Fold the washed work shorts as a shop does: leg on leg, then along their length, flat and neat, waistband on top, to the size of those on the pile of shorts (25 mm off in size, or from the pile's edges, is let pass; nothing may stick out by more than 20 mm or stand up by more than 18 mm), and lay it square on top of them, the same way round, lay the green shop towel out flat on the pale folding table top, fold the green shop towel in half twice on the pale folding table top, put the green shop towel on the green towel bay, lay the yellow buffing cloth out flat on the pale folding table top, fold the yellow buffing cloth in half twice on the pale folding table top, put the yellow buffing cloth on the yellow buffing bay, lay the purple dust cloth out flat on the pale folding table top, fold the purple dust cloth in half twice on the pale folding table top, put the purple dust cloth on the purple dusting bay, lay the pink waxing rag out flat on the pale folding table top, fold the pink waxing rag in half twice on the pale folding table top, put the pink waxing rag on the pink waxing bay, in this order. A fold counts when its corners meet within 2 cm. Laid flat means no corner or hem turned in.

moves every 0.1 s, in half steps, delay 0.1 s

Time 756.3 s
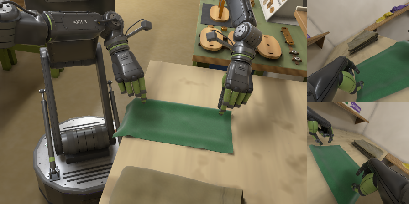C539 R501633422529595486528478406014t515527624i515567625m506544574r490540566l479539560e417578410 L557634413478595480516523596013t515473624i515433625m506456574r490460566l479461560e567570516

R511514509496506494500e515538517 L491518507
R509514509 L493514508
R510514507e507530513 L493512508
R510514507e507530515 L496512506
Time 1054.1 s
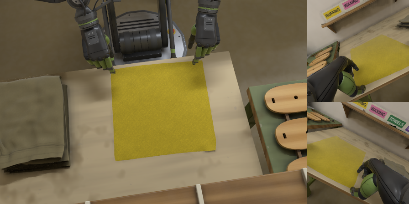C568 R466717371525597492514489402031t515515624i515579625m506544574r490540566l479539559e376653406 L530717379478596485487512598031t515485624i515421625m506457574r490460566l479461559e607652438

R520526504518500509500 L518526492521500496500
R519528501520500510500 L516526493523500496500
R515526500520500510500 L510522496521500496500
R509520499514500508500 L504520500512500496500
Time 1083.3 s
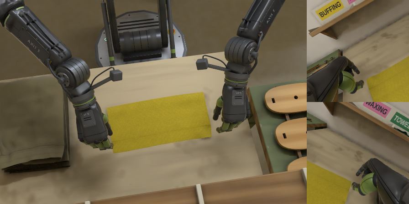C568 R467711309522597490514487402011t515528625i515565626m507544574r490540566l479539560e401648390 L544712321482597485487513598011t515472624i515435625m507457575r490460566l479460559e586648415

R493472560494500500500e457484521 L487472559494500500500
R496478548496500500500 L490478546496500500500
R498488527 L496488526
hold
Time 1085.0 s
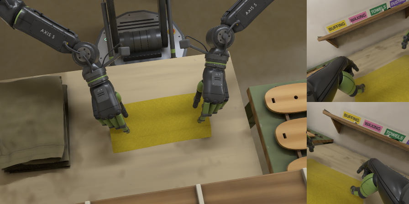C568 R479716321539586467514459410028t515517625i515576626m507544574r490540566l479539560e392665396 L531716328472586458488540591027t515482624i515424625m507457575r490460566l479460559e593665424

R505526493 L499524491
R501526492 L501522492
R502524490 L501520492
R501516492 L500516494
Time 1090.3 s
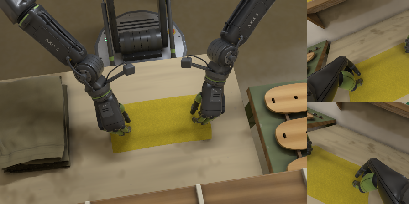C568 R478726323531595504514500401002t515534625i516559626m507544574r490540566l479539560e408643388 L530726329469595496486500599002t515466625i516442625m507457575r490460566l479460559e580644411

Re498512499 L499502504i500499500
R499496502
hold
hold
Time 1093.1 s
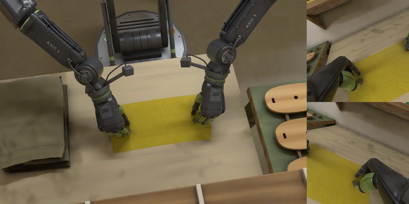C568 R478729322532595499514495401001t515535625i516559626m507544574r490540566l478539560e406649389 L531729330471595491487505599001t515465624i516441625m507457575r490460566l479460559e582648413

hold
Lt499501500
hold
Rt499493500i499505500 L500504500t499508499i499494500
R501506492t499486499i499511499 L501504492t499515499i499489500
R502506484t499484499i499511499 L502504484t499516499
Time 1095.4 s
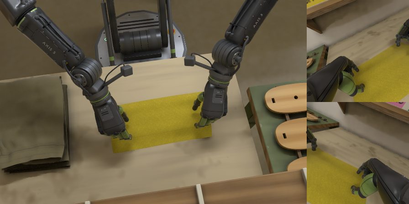C568 R479724319530595504525496403024t515519624i515574625m507544574r490540566l478539560e407646388 L530724329470595499502502600025t514481624i515426625m507457575r490460566l479460559e582645412

R513498512505472504500 L485496520504534500500
R514498512503472503500 L485498526506536500500
R516498513503474503500 L482500527506536500500
R518498514503474503500 L481500527504536500500
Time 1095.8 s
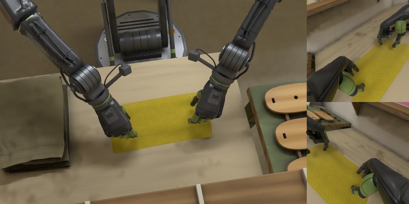C568 R482724321526596512542500409024t515519624i515574625m507544574r490540566l478539560e408649388 L528724332471595509524499597024t515481624i515426625m507457575r490460566l479460559e583649413

R520498515503474503500 L476500527504534500500
R518496514503474503500 L475500529504534500500
R518498514502472505500 L474500526506536500500
R521498513502472505500 L476502523507536499500e473518487
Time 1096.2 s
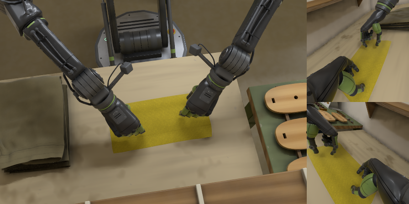C568 R485724324520596519559503419024t515519624i515574625m507544574r490540566l478539560e410655387 L523724338475595519548495588024t515481624i515426625m507457575r490460566l479460559e583656414

R521498513503474503500 L475500518505534498500
R519498512503476503500 L475496514504532500500
R518502509503480503500 L478500511504526500500
R520500508503484503500 L481498505503520499500
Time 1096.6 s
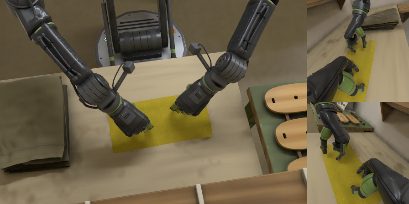C568 R490724326513596524573507432024t515519624i515574625m507544574r490540566l478539560e416658387 L518725342481594529568491573024t515481624i515426625m507457575r490460566l479460559e578659411

R521506506 L481504503503510499500
R519510506 L482508501
R517512505 L482512501500500500500
R518512503 L482512501
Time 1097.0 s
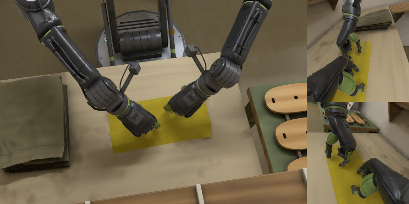C568 R494726327511596526576509436024t515519624i515574625m507544574r490540566l478539560e422660386 L514726342483593532573490568024t515481624i515426625m507457575r490460566l479460559e572661408

R516510504 L487510501
R512508503 L492508499
hold
R502500505
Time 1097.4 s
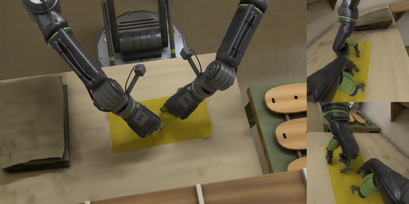C568 R497728327511596526576509436024t515519624i515573625m507544574r490540566l478539560e426662386 L512729342483594531573490568024t515481624i515426625m507457575r490460566l479460559e570663407

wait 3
Ri500502501 L499500504
R499502504 Li500499501
hold
L499502502
hold
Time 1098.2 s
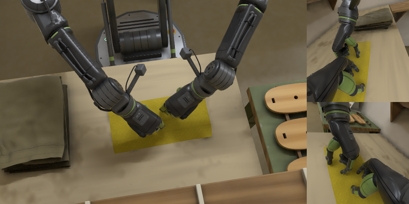C568 R497728327511596526576508435024t515519624i515573626m507544574r490540566l478539560e426662386 L512729342483594531573490568024t515481624i515427626m507457575r490460566l479460559e570663407

L500502506
R498502516i499503500 L498502516i499498500
R496502531 L497502529
R494502536 L496502537
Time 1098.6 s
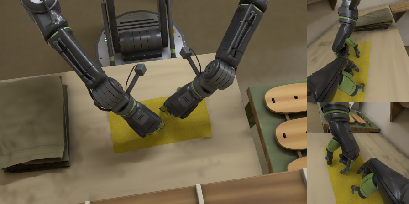C568 R497728329511596525576508435025t515519624i515575626m507544574r490540566l478539560e423661386 L511729343483594531573491568025t515481624i515426626m507457575r490460566l479460559e572662408

R493502538 L495502539
R493502538i501499500 L496502537
R493502538 L496502537
R492502536i501498500 L497502535
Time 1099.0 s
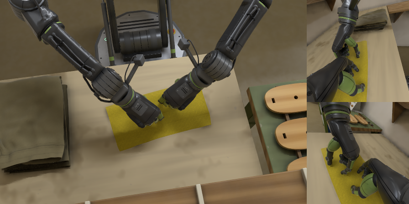C568 R496728335511596525576508435025t515519624i514576626m507544574r490540566l478539560e418660387 L510728350483594531573491568025t515481624i515425626m507457575r490460566l479460559e577662411

R494502536 L496502537
R494502536i500498500 L494502536
R493502534i500498500 L495502535i500501500
R495502524 L497502523
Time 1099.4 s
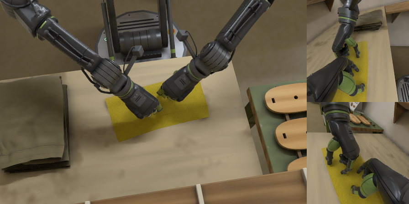C568 R495728342511596525576508435025t515519624i515575626m507544574r490540566l478539560e412658387 L510728356483594531573491568025t515481624i515425626m507457575r490460566l479460559e582660413

Ri500498500 Li500501499
hold
hold
hold
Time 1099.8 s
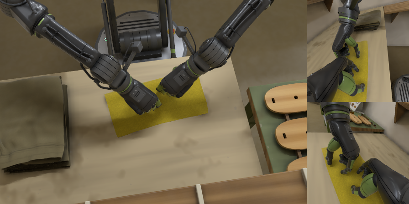C568 R495728344511596525576508435024t515519624i515574626m507544574r490540566l478539560e411657388 L509729359483594531573491568024t515481624i515426625m507457575r490460566l479460559e583660414

hold
L500502504i501500501
L500504504
L501506503
L499506504
Ri500499499 Li499500500
hold
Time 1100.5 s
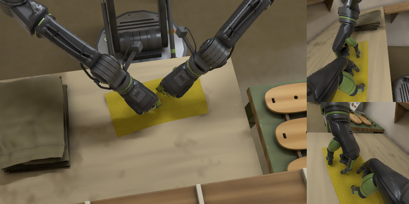C568 R495729345511596526576508436024t515519624i515573625m507544574r490540566l478539560e411657388 L509729359483594531573491568024t515481624i516427625m507457575r490460566l479460559e583660414

L500506504i499499500
hold
Li499498501
Ri499499501
hold
Li499497500
hold
R500502494
R500502483i500501500
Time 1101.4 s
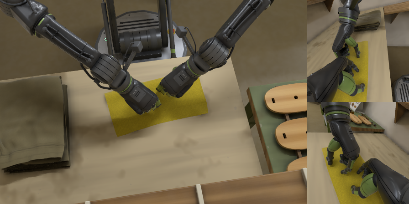C568 R495728344511596526576508436023t515519624i515572625m507544574r490540566l478539560e411657388 L509729359483594531573491568024t515481624i515427625m507457575r490460566l479460559e583660414

R501500477 Li499497501
R503500477
R503500477
R503500477i499504500 Li499496500
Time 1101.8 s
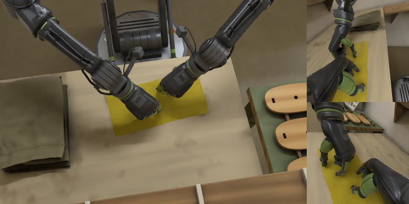C568 R496729340511596526576509436023t515519624i515571625m507544574r490540566l478539560e414659387 L509729359483594531573491568024t515481624i515427626m507457575r490460566l479460559e583660414

R503500477
R502500479i499506501
R501500487i499506501
Ri499506501
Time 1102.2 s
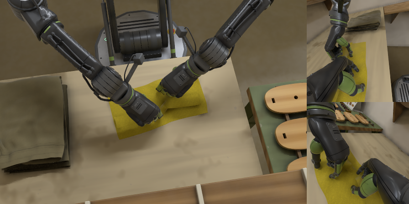C568 R496729335511596526576509436023t515519624i515572625m507544574r490540566l478539560e418661387 L509729359483594531573491568024t515481624i515427625m507457575r490460566l479460559e583660414

Ri499506500
hold
Ri499506500 Li500496501
Ri499506501
R498496499t500498500i499509501 L500504504t500502500i500493501
R499486497i499509501 L500494504i499492500
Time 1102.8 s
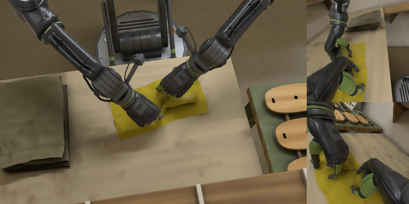C568 R496729335511596526576509436024t515519624i515573625m507544574r490540566l478539560e418661387 L509729359483594531573491568024t515481624i515426625m507457575r490460566l479460559e583660414

R501476498i499508500 L499484504
R502466501i500498499 L499472504
R499464504498502499500i501495499 L499466504498496499500i500503500
R497466503496508499500i501495500 L499468502496488499500i501504500
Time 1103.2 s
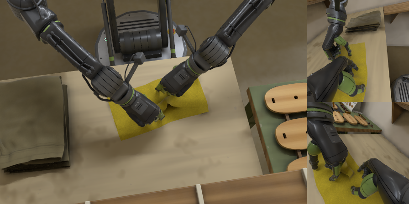C568 R496724334511596526576509435029t515518624i514580625m507544574r490540566l478539560e417658386 L509725359483594531572490568030t515482624i514419625m507457575r490460566l479460559e584657415

R492474503496516499500 L504472501496480500500i501504500
R486478503494520498500 L512478498494472500500
R481482503494522498500e473466504 L517480494492468499500i500501500
R475484503494524498500 L525482493492468499500e519462512
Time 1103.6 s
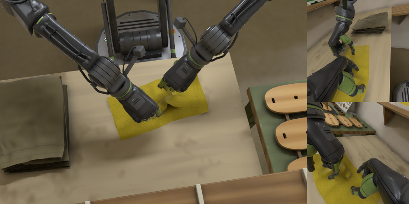C568 R495719334514597522569506428028t515518624i515577625m507544574r490540566l478539560e413654387 L510721359480595525562492578028t515483624i515423626m507457575r490460566l479460559e587653416

R468486504493526497500 L530484490492466499500
R464486505493526497500 L534484486492466499500
R458486502494524498500 L540486482492466499500
R452486500495524496500 L545488479492468499500
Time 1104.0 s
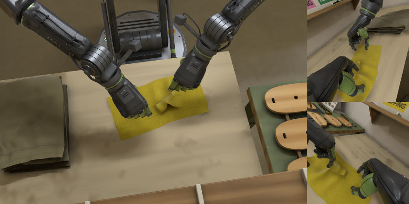C568 R489716334520597513555501416027t515517624i515577625m507544574r490540566l478539560e405646389 L516717355476596514541497591028t515483624i515423625m507457575r490460566l479460559e592646420

R446488500495526496500 L551490480492466499500
R440490499494526498500 L554492479492466499500
R437494501494524498500 L557494478492468499500
R438494499494522498500e456502523 L557496478494470498500e512504513
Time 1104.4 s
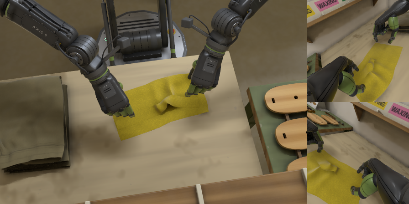C568 R477714334524597505538496408027t515517624i515577625m507544574r490540566l478539560e395643393 L527715350475597502517503598028t515483624i515423625m507457575r490460566l479460559e596645424

R444498499494518498500 L551498480494474498500
R452498500496514499500 L544500481494478498500
R467496502498510499500 L531498487496486500500
L515500495
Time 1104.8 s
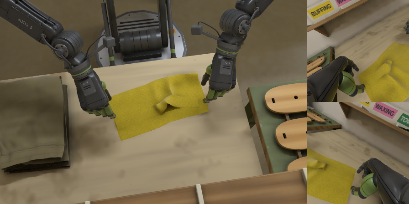C568 R466714333526597498525491403027t515517624i515577625m507544574r490540566l478539560e386644398 L538715345476597492498507600028t515483624i515423625m507457575r490460566l479460559e599647427

L504498500500498500500
hold
R499498502
L499498504
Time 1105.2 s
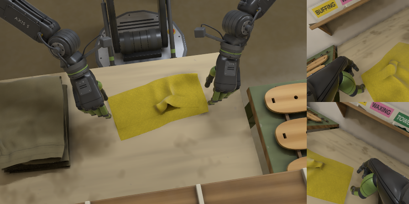C568 R464713333526597497523491403027t515517624i515577625m507544574r490540566l478539560e385645399 L541715344476597491495508600028t515483624i515423625m507457575r490460566l479460559e599647428

hold
R509500495501500503500 L499498504503500499500
R519502486505500504500 L497498503505500498500
R529508475510500506500 L495502502510500497500
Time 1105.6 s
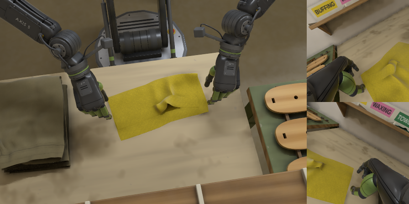C568 R465714332525597498523492403027t515517624i515577625m507544574r490540566l478539560e386644398 L540715344477597493495506600028t515483624i515423625m507457575r490460566l479460559e599647427

R535516467514500508500e569492463 L492508503515500495500
R535524467516500509500 L493514501517500494500
R529526471515502510500 L496520500517502496500
R522532483513502510500 L497524501517500496500
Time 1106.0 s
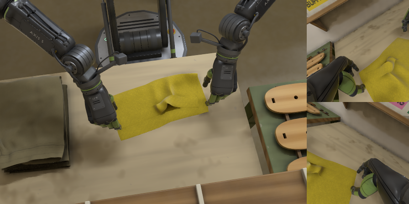C568 R471718325519598509523505403027t515517624i515577625m507544574r490540566l478539560e398643391 L539718344480598503495496600028t515483624i515423625m507457575r490460566l479460559e596645424

R516532493512500507500 L495524502517500496500
R507528499509500506500 L497524503e480502481
R502520501 L499524504
R499510502 L499514504
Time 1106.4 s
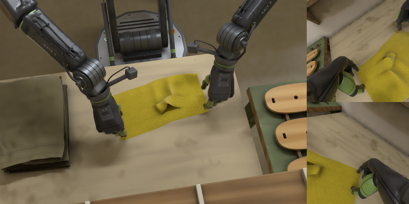C568 R474726323514598517522514403027t515517624i515577625m507544574r490540566l478539560e408648388 L539725345482598512495486599028t515483624i515423625m507457575r490460566l479460559e591646420

R499502502 L499504502500500500500
L499498502
hold
hold
hold
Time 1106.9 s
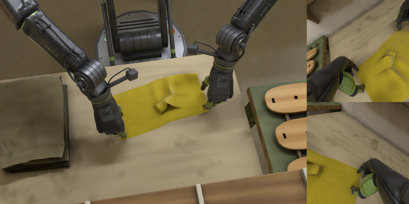C568 R474726323514598517522513403027t515517624i515577625m507544574r490540566l478539560e408649388 L539725345482597513495486599028t515483624i515423625m507457575r490460566l479460559e591646419

R499500502 L502502501
R498502499 L502506501
R500502500 L502508501
R500502500 L500506500
R499504502 L500504500
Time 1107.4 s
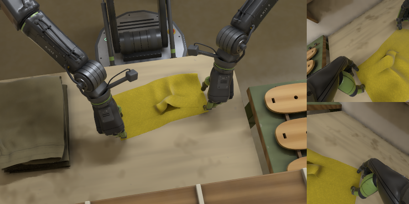C568 R474727323514598517522513403027t515517624i515577625m507544574r490540566l478539560e409650388 L539727344482597513495486599028t515483624i515423625m507457575r490460566l479460559e591647419

R499504502 L499504502
L499502502
hold
hold
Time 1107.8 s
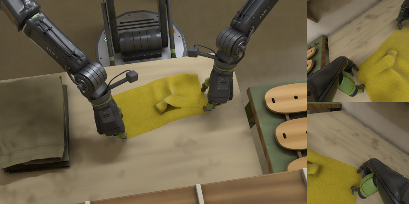C568 R474728323514598517522513403027t515517624i515577625m507544574r490540566l478539560e409650388 L539728344482598513495486599028t515483624i515423625m507457575r490460566l479460559e591648419

hold
R499500502 L499500502
R499502502 L499502502
R499504502 L499502502
L499504502
R499504504
R498504506 L498504506
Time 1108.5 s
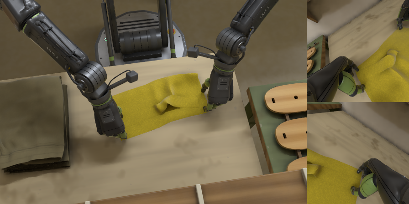C568 R474728323514598516522513403027t515517624i515576625m507544574r490540566l478539560e409650387 L539728344482598512495487599027t515483624i515424625m507457575r490460566l479460559e590648419

R496504516 L497504514
R493504527 L497504524
R492506536 L497504529
R491504537 L496504531
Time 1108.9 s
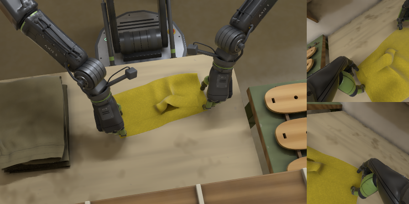C568 R474728327514598516522512403028t515517624i515577625m507544574r490540566l478539560e406649388 L539728347481598512495487599028t515483624i515423625m507457575r490460566l479460559e592648420

R489504537 L494504530
R489504537 L495504528
R489504537i499498500 L495504528
R492506536 L496504531
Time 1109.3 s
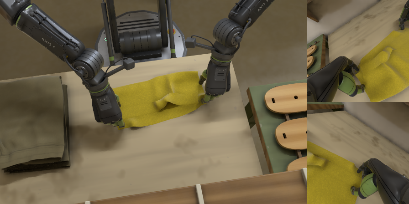C568 R472728333514598516522512403028t515517624i515577625m507544574r490540566l478539560e402648390 L538728352481598511495487599028t515483624i515423625m507457575r490460566l479460559e594648422

R490506535i500498500 L496504531
R489504537 L496504531i499501500
R489504537 L494504530
R492504536 L495504528
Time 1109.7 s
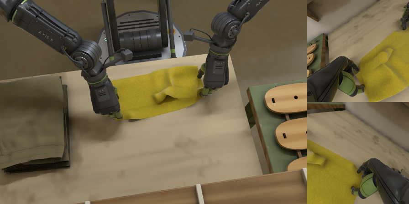C568 R470728339514598516522512403027t515518624i515576625m507544574r490540566l478539560e398648392 L537728357481598512495487599028t515483624i515423625m507457575r490460566l479460559e596648425

R490504535 L495504528i500502500
R490504535 L496504531
R490504535 L496504531
R491504537 L496504531
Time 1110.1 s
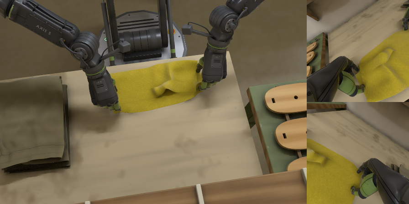C568 R469728347514598516522512403027t515518624i515576625m507544574r490540566l478539560e393648394 L536728363482598512495487599028t515483624i514424625m507457575r490460566l479460559e599649428

R491504537 L495504528i501501500
R490504535 L495504528
R490504535 L494504530
R490504535 L496504531
